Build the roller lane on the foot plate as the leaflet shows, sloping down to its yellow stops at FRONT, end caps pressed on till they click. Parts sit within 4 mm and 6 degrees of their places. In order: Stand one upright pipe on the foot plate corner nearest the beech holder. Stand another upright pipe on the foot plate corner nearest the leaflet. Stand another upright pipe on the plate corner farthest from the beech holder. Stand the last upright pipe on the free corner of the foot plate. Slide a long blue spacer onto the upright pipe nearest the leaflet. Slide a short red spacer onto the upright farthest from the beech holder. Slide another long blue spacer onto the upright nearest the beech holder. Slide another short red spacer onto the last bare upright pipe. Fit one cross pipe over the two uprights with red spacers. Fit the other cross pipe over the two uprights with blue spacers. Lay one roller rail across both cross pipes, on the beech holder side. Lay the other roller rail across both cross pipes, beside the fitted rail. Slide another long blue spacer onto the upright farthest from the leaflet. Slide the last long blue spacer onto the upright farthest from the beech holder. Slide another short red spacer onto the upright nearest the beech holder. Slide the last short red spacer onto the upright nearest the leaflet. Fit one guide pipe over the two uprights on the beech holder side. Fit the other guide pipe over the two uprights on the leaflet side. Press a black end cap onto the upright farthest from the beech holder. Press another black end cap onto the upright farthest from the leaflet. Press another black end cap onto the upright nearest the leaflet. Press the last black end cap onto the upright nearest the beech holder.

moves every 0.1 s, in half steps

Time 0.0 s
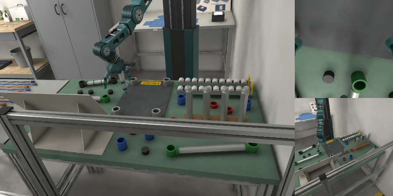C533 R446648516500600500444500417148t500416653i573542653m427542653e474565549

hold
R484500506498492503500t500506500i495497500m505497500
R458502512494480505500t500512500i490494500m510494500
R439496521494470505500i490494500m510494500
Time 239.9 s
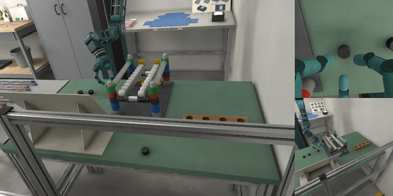C533 R428647528500600500434500575038t500472652i523514651m477514651e443594601

R500500500
Ri502501501m498501501
R500506500500502500500t500499500
R500530500
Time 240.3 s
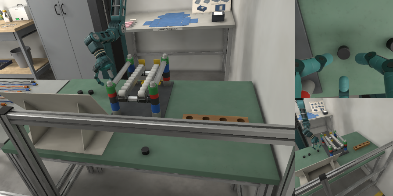C533 R428647527500600500434500575044t500470652i527515652m473515652e443594601

R500556500
R501564498
R499558497t500502500i498499500m502499500
R498538499t500504500i496498500m504498500
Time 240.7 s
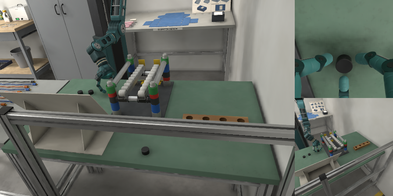C533 R428661527500600501434500576044t500470652i526515652m474515652e443594600

R500518500t500504500
R500504500t500504500i496498500m504498500
Rt500504500i496498500m504498500
Rt500504500i496498500m504498500
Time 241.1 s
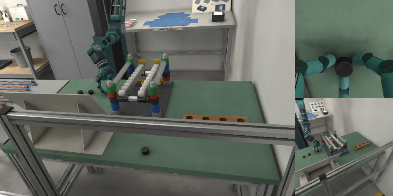C533 R428662527500600500434500576033t500475652i522513652m478513652e443594600

R500500500t500504500i496498500m504498500
Rt500504500i496498500m504498500
Rt500504500i496498500m504498500
Rt500504498i494497497m506497497
Rt500514493i481489489m519489489
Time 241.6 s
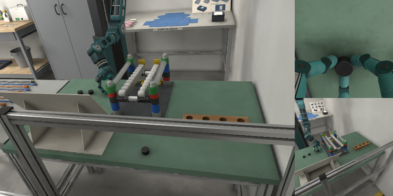C533 R428662527500600500434500576027t500478653i519511653m481511653e443594600

Rt500524486i470483478m530482478
Rt500527484i467481475m533481475
Rt500526485i468481476m532481476
Ri468482477
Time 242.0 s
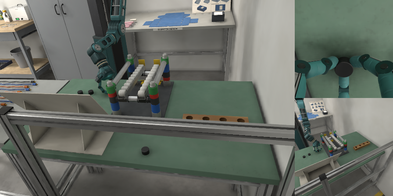C533 R428662527500600500434500576023t500480651i517510651m482510651e443594600

R500496500
R500476500500498500500
R502450501
R507424505
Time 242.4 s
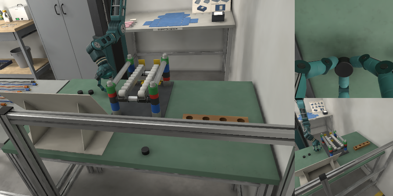C533 R428659527500600500434500575023t500480651i517510651m482510651e443594601

R518406510500502500500
R529390515500504500500
R536380518501506498500
R544376521501508498500
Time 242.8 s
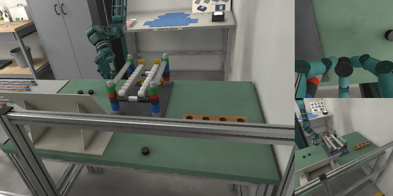C533 R433634530500600499436501577023t500480651i517510651m482510651e446596603

R553380525501510498500
R567396534503512499500
R581416541503514499500
R593444545501514498500
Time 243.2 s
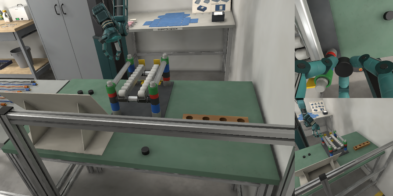C533 R444614536500600499441501581023t500480651i517510651m482510651e450596602

R591472544501512498500
R569500533
R544518521503504499500
R519516508
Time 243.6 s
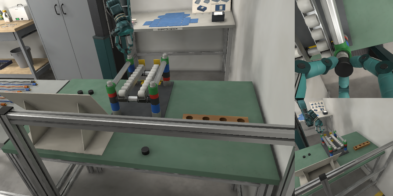C533 R462610544500600500448500585023t500480651i517510651m482510651e456598607

R504506501
hold
R500500500
R500502500
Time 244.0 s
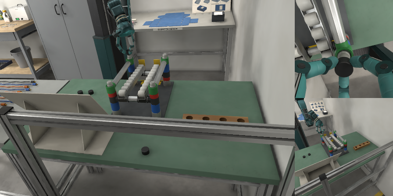C533 R462611544500600500448500585023t500480651i517510651m482510651e456598608

R500508500
R499514497
R498514496
R498514499
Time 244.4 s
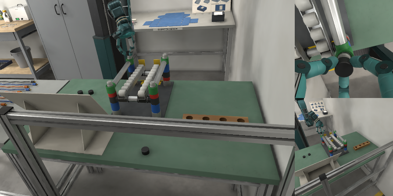C533 R462613544500600500448500585023t500480651i517510651m482510651e456599609

R500514500497500501500
R500514500
R502516501
R502518501
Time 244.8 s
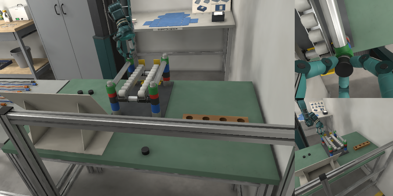C533 R462617544500600499448501585023t500480651i517510651m482510651e457600611

R500520500
R499526502
R499526502
R500522500
